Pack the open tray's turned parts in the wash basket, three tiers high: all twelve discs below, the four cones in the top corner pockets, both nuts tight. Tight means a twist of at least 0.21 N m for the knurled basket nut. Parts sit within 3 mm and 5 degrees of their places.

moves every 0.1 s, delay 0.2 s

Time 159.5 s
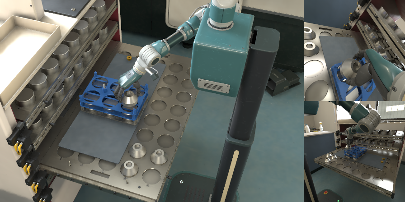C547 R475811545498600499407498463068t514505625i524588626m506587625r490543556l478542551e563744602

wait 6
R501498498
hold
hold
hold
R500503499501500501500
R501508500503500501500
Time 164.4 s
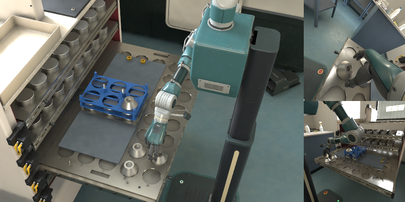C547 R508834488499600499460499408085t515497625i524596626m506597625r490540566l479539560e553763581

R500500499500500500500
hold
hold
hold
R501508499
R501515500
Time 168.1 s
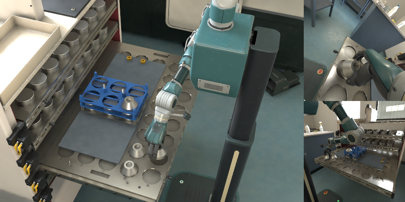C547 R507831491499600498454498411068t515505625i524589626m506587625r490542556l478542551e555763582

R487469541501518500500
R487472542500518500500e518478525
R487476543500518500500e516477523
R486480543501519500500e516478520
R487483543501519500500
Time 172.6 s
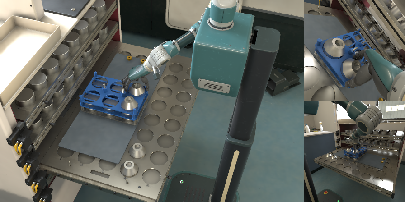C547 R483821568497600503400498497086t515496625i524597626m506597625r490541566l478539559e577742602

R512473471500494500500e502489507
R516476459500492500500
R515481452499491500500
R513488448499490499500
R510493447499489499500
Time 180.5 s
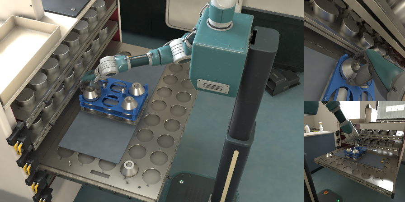C547 R430819560499600502412498547068t515505625i524589626m506587625r490542556l478541551e534765570

R501500499t500499500i500501500m500501500
Rt500499500i500501500m500501500
Rt500498500i500502500m500501500
R501499499t500498500i500502500m500502500
Rt500494500i500506500m500507500r500499501l500499501
Ri500506500m500507500r501497503
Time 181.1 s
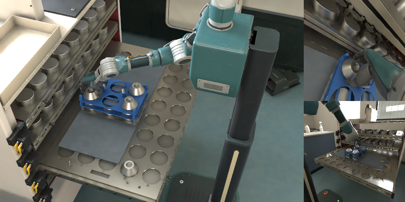C547 R431820560499600502412498547074t515502625i524591626m506589625r490542556l478541551e534765569

Ri500504500r500498506l501498505
Ri500500499l501499504
hold
Rm501501500r500500502l500500502
Rt500501500r500500502
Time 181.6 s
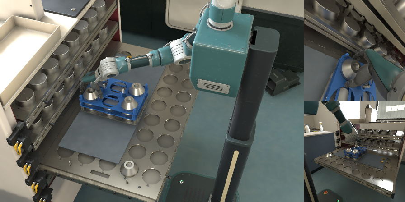C547 R431820560499600502412498547085t515496625i524597626m506596625r490540562l478539555e534765569

Rl500500502
R501498499r500500502
R501490499r500500502l501500502
R501481497500498500500r500500502
R505472489500495500500
R511470478500491499500l500500501e505496511
R519477465500488499500
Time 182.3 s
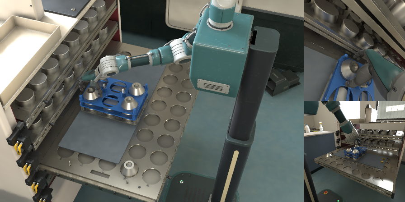C547 R431817560499600502412498547085t515497625i524597625m507597625r490540565l479539559e534765570

R523488456500485500500
R526497451500483500500
R526500451500483500500
R526502451500482499500
R525504451499481499500
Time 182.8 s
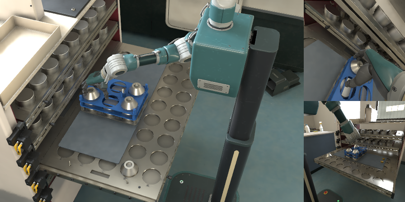C547 R440807542498600502403498526085t515497625i524597625m507597625r490540566l478539559e540765572

R525505453499481499500e506502500
R525507454499481500500e504502499
R524508455499481500500e503502497
R524509454499481500500e502503494
R524511454500481500500e500503493
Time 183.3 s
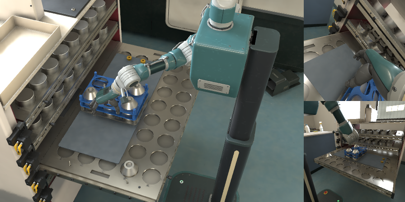C547 R453809518498600501400499493085t515497625i524597625m507597625r490540566l478539559e544767571

R524513454499481500500
R524515454499482499500
R525518454499482499500
R524522455499483500500
R522525457499484500500
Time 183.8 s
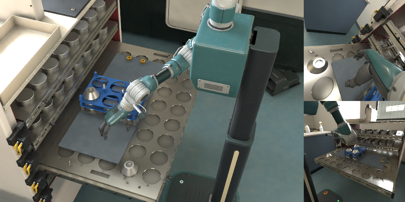C547 R465816494499600500408499460085t515497625i524597625m507597625r490540566l478539559e544769566

R519528464500486500500
R515530472500489500500
R510528483499493500500
R505521491499495500500
R502511497
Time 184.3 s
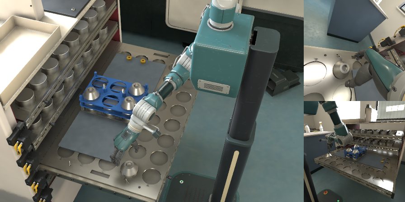C547 R475829475499600499422499437085t515497625i524597625m507597625r490540566l478539559e543772558

hold
hold
R500500500
hold
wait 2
R501508500
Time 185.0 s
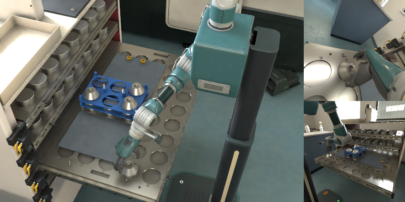C547 R476835473499600498425498434085t515497625i524597625m507597625r490540566l478539559e542772556

R501515501
R502518501
R501516500
R501513499
R501510499t500502500i500498500m500498500
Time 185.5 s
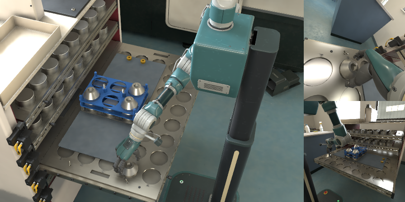C547 R477840473499600498425498434085t515497625i524597625m507597625r490540566l478539559e543773555

R501507499t500504501i500496501
R501505499t500501500i500499500
Rt500504501i500498501m500498501
Rt501515501i500493500m500493500r500500498l501500498
Rt501528500i499486501m500487500r500500497
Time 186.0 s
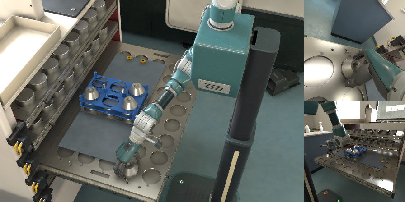C547 R476843473499600498425498434083t515497625i524594625m506596625r490540566l478539559e543773554

R502506501t502540498i499482500m500481499l501500497
R501506501t502537497r500500497
Rt503538495i499482499m500486498r500500497l500500498
Rl500500498
Rr500500497l500501498
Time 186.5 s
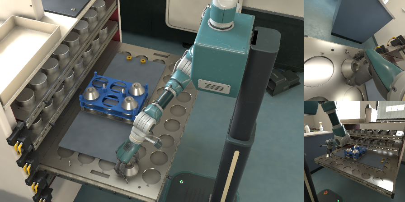C547 R476843473500600499425499434069t514504625i524588626m506587625r490540562l479539556e542773554

Ri498482498l501501498
Rr500501497l500501498
hold
Ri498482499r500501498l500501498
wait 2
R501503500r500501499
R501500499
R501498499e499499503
R501495499r499502499
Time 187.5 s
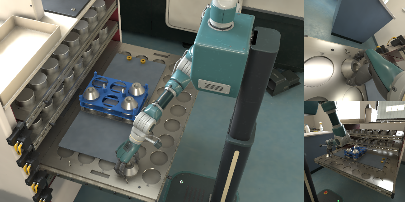C547 R476843473500600499425499434069t515504625i524588626m506587625r490541557l479541551e542773554

R500492499
R500489499
R500483500500501500500
R498474503500503500500
R495466512500506500500
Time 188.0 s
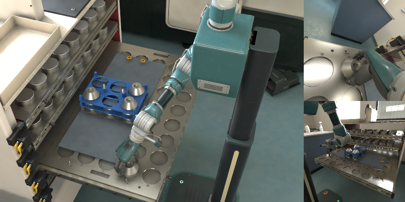C547 R477841473499600499425498434069t515504625i524589626m506587625r490543556l478542551e542773555

R492462524500509500500
R488462535500511500500
R486464541500512500500
R484469544501514500500
R483472546501515500500
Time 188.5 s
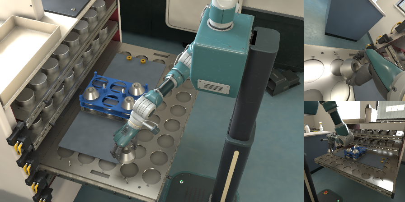C547 R473825482499600498418498443069t515505625i524589626m506587625r490543556l478542551e545771563

R483476548501516500500e504490523
R483478550501516500500e503489523
R483480550500517500500e504490520
R482482550500517500500e504491517
R482484551501517500500e503491516
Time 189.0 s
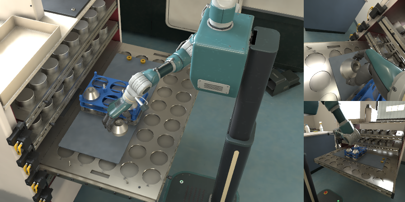C547 R465811507499600499405499467068t515505625i524589626m506587625r490543556l478542551e548766574

R482485551501518500500e502491515
R482487552501518501500e501491514
R482489552501517501500
R482491553501517500500
R481491552500517500500
